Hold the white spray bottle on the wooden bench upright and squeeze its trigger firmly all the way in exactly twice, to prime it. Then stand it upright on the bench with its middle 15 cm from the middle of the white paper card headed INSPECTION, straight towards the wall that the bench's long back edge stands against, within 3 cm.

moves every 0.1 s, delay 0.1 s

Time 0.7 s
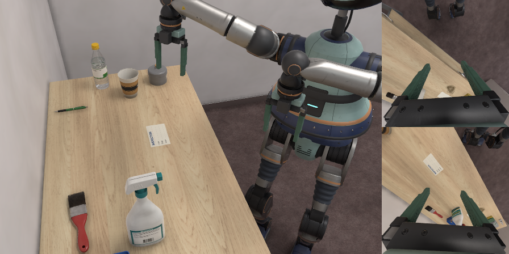C540 R484659509496599488587498451080e550623494 L566678453500600500586500449080e634630438

R496510475483496506500e509495501
R496511473482497506500e508498499
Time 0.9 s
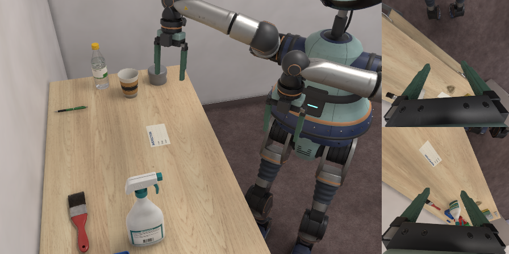C540 R483661504493597476589495454080e552621495 L566678453500600500586500449080e634630438

R496510472482497506500
R495509473483496506500
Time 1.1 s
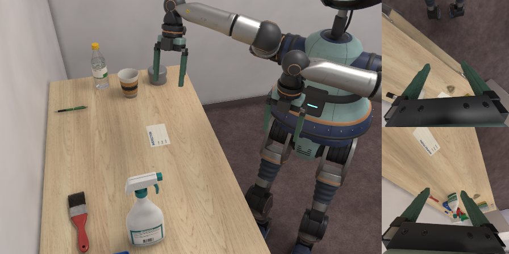C540 R482664496488591460591493458080e555620495 L566677453500600500586500449080e634630438

R495509473483496506500
R495510472482497506500
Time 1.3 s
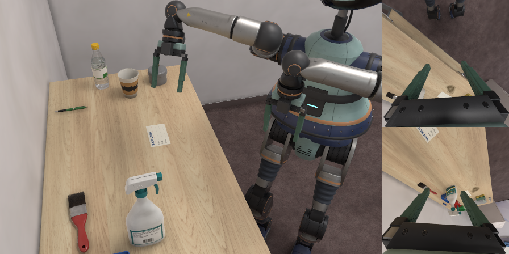C540 R481666492486586451592493461080e555620495 L566678453500600500586500449080e634630438

R495511471482497506500
R495511471483496506500
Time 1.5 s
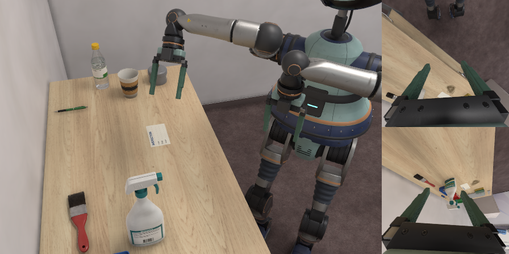C540 R479669484483576437593492465080e555622494 L566678453500600500586500449080e634630438

R495512470483496506500
R495513469482496506500
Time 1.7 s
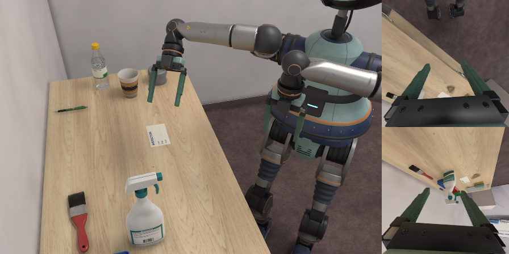C540 R478671478482566427595492469080e554623493 L566678453500600500586500449080e634630438

R496513468482496506500
R495514466482497506500e489503501
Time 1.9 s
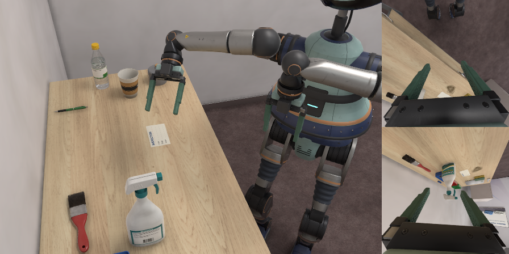C540 R477674471482555418596492473080e552625493 L566678453500600500586500449080e634630438

R495515463482497506500e486503502
R496516460482496506500e485511499
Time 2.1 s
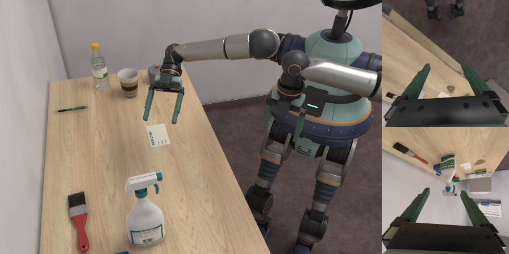C540 R476677465481545413597493476080e551625493 L566678453500600500586500449080e634630438

R496518459483496506500e484521495
R495520455483496506500
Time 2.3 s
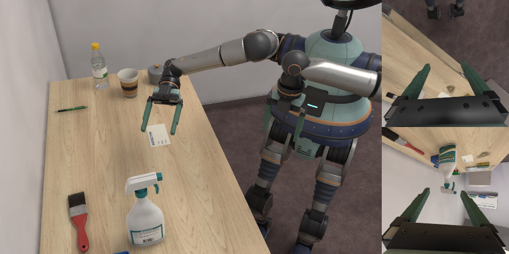C540 R475682454483530406598495480080e546630492 L566678453500600500586500449080e634630438

R494520455484497505500
R494521454485497504500
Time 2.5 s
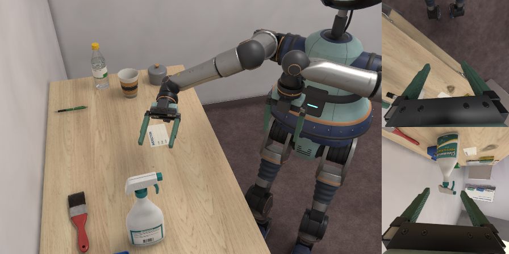C540 R474686444484517403599497484080e541637491 L566678453500600500586500449080e634630438

R494519457487498504500
R495517461490498503500
